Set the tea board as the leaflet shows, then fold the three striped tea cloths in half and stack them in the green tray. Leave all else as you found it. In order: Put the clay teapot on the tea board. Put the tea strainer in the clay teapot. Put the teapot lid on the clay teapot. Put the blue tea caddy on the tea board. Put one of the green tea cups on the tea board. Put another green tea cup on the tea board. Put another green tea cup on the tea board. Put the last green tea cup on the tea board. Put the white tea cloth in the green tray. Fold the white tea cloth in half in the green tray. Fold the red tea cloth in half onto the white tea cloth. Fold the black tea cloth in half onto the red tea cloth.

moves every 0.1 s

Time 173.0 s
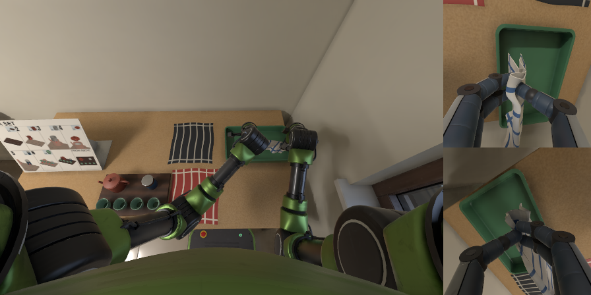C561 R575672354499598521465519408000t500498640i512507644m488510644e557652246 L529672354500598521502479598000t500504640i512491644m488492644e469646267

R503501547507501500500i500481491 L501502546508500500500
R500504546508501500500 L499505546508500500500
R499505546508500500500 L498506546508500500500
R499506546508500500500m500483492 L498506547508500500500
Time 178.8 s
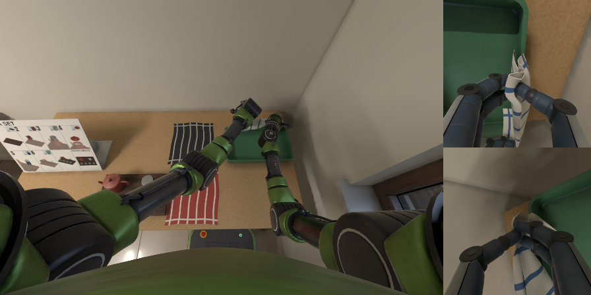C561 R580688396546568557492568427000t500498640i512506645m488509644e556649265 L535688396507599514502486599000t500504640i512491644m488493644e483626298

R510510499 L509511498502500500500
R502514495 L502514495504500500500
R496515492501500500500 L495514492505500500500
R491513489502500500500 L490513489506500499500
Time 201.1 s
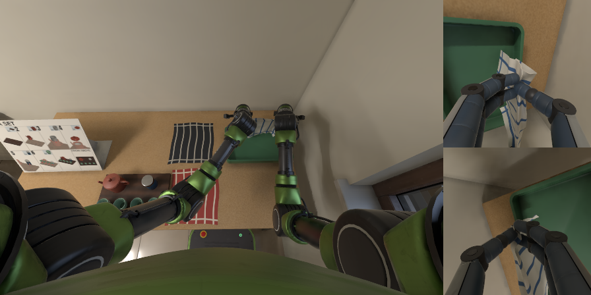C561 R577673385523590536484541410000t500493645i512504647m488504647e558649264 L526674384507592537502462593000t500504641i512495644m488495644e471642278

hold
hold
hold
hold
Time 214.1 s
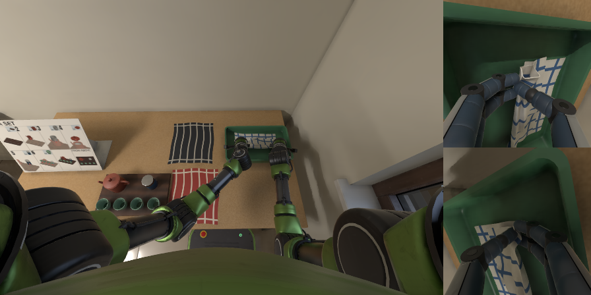C561 R578709364521591535482539410000t500493645i512504647m488504647e557652243 L526708365506592538502461592000t500504641i512495644m488494644e465647265

R501500497486502504500 L497502493484500502500
R501501496485502504500 L497502493483500502500
R501500496486502504500 L497501493484500502500
R501501496486502504500 L497501493485499502500
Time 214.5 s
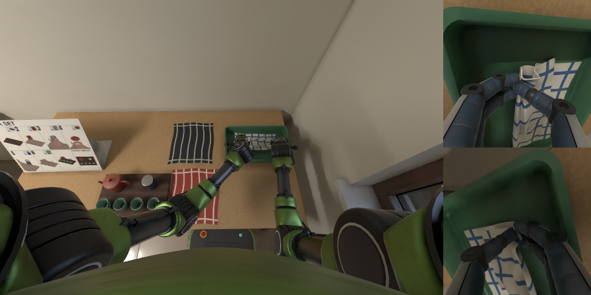C561 R578709362518596520479524405000t500493645i512504647m488504647e557651248 L526709363504598522502478598000t500504641i512495644m488495644e468646268

R501500497488502503500 L497501494487499502500
R501500497490502503500 L497502494488499502500
R501500498492501502500 L497501496491500501500
R501500498494501502500 L497501497493500501500
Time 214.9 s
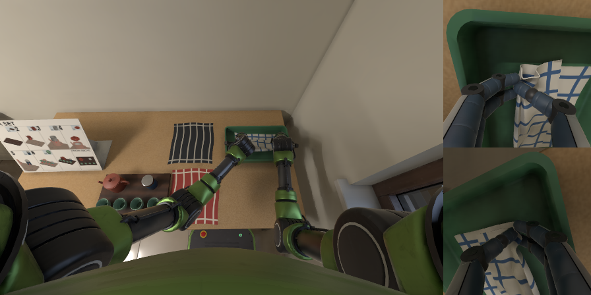C561 R578709361514599508477512403000t500493645i512503647m488504647e558651253 L526709361502600509502491600000t500504641i512495644m488495644e470644272

hold
hold
hold
hold
R501500500t500528482i500478487m500477487 L496501500t500482490i500515492m500515492
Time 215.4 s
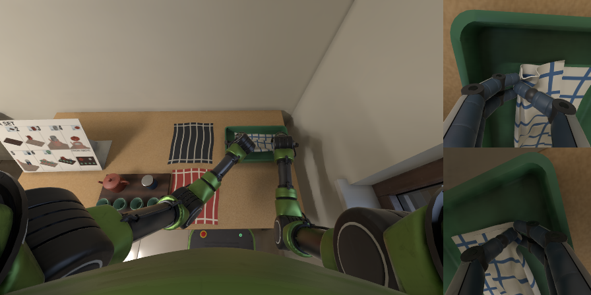C561 R578709361513599506476509403000t500493645i512503647m488504647e558651255 L526710360502600505502495600000t500504641i512495644m488495644e470644273

R501500501t500517491i500488493m500487493 L496501501t500494497i500505497m500506497
R501500502t500496498i500507498m500507498 L496501503t500510503i500491502m500491502
R501499503t500488500i500515500m500514499 L497500503t500515504i500486502m500487502
R500497503t500486500i500516500m500515499 L498497503t500517504i500486502m500486502
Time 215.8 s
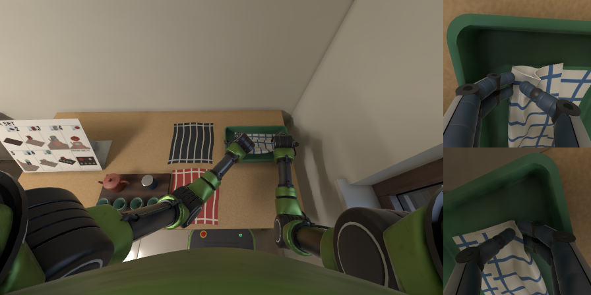C561 R578709362514599505476509403009t500486645i512512646m488512646e558651256 L525710361502600505502495600012t500515644i512486646m488486646e470644274

R499494502t500494501i500507501m500507501 L500493502t500509502i500492501m500493501
R499489502499501500500t500495500i500505500m500505500 L500488502499500500500m500497501
R499484502499502501500m500502500 L499483502t500501500i500499500m500499500
R499479503498502501500t500498500m500502500 L499479503498500501500
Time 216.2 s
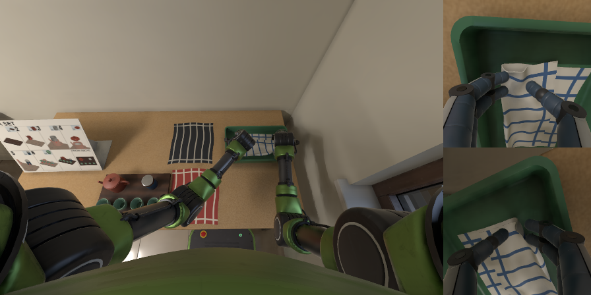C561 R578706363513599504475507404023t500479645i512519646m488519646e558650257 L525706362502600504502496600024t500521645i512480646m488480647e471643274

R499476504498502502500t500499500i500502500 L499476504498500501500i500499500m500499500
R499476504498502502500 L500475504497500501500
R500477504498502502500 L500476504
R500480503498502501500 L500479503498500500500
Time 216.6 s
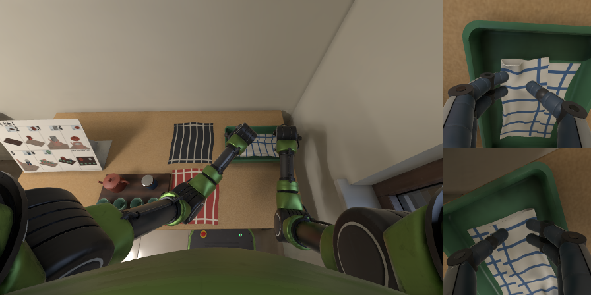C561 R578699365511599502473505404024t500479645i512521646m488520646e559650260 L526699364501600502502498600025t500522645i512480646m488480647e472642276

R500483502t500499500m500501500 L499483502498500501500i500499500m500499500
R499487501499501500500 L499487501
R499490501499501500500 L499490501
hold
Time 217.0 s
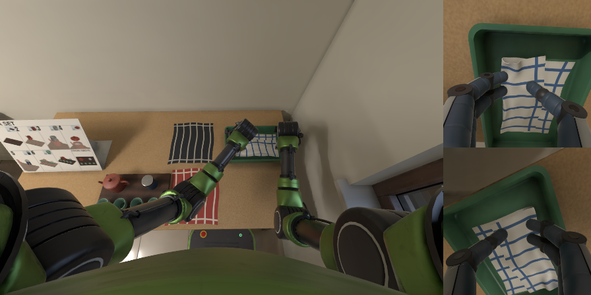C561 R578695365511599500471503404026t500478645i512521646m488521646e559650262 L525695364500600500502500600026t500522645i512479646m488479647e472642278

R499496500
hold
hold
hold
R499501500502500500500 L500501500502500500500
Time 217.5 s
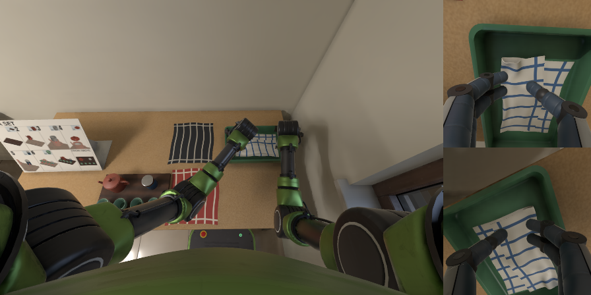C561 R578694365511599500471503404026t500478645i512521646m488521646e559649263 L525694365500600500502500600026t500522645i512479646m488479647e473641278

R498504502503500500500t500504499i500497499m500497499 L500504502503499500500t500495499i500504499m500504499
R497508505506500500500t500503500i500497500m500497500 L501508504506499500500t500497500i500503500m500503500
R495511509508501500500t500506498i500495499m500495499 L501511506509499500500t500494498i500504499m500505499
R494514511511501500500t500514495i500489497m500489497 L502515508512499499500t500486494i500511496m500511496
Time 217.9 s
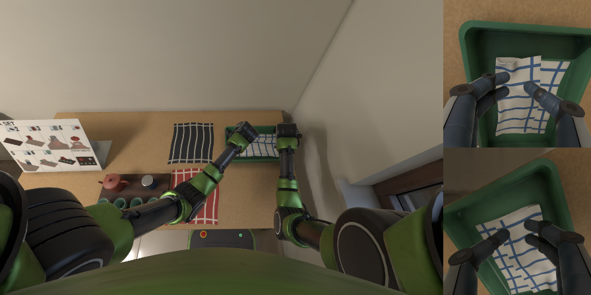C561 R577697368511599506471509405017t500483644i512517646m488517646e559650261 L526697366500600507501493600017t500517644i512482646m488483646e472642277

R493516513512501500500t500503501i500496501m500497501 L502517510513499499500t500497501i500504501m500504501
R493518513513500500500i500498501m500498501 L502519510514499499500t500500502m500502501
R493518514514500500500t500498503i500499502m500499502 L502519511515498500500t500502503i500500502m500500502
R493519514514501499500t500502501i500496500m500496500 L502520511515498500500t500498501i500504500m500504500
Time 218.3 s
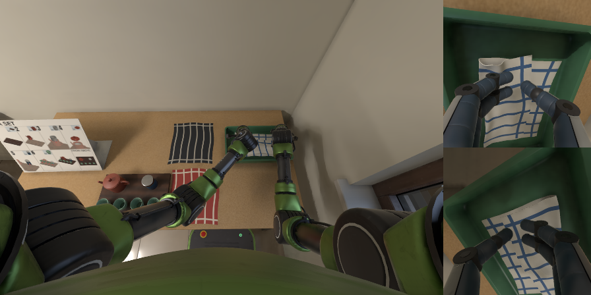C561 R575703373511597520470522407010t500486645i512513647m488513646e558650259 L527703371500598522499478598009t500513645i512487647m488487646e472643275

R493519514514501499500t500504500i500495500m500496500 L503519511514499500500t500496501i500505500
R494519511511501499500t500505500i500495500m500495500 L502519508511500500500t500496500i500505500m500504500
R495519509508500500500t500505500i500495500m500496500 L501518506507500500500t500495500i500505500m500504500
R497517505t500504500i500495500m500495500 L500517504t500495500i500505500m500504500
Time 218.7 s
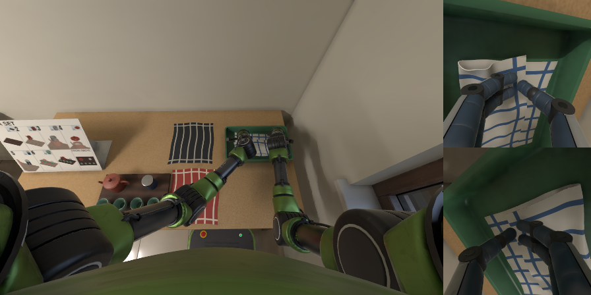C561 R574709377511594531469533411000t500491645i512507647m488508646e558650258 L528709374499594533499467594000t500508645i512492647m488492646e473643275

R498515503t500503500i500498500m500498500 L500514502i500504500m500504500
R499512502t500509496i500493497m500493497 L499511501501500499500t500493497i500506498m500505498
R499508501t500518490i500485493m500486493 L499507501t500483491i500514494m500513494
R499504501t500526483i500478488m500478488 L499504501t500475483i500521488m500520489
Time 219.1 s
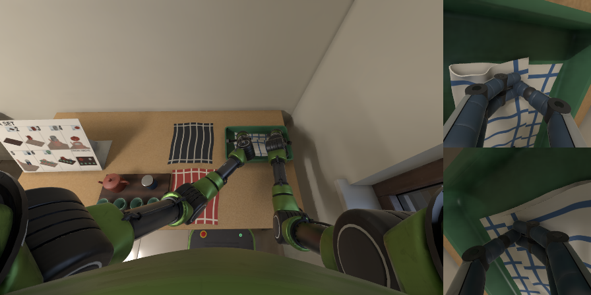C561 R573713378511594532469534411000t500497643i512502645m488503645e558650259 L528713375500594534499466594000t500502644i512497646m488496645e474642276

R500501501t500524483i500479487 L500501503t500474482i500522487m500522488
R500500503i500481488m500481489 L500500504
R501499505t500520486i500482489 L500499507t500479485i500519489m500519489
R501499506t500519487i500483490 L500499509
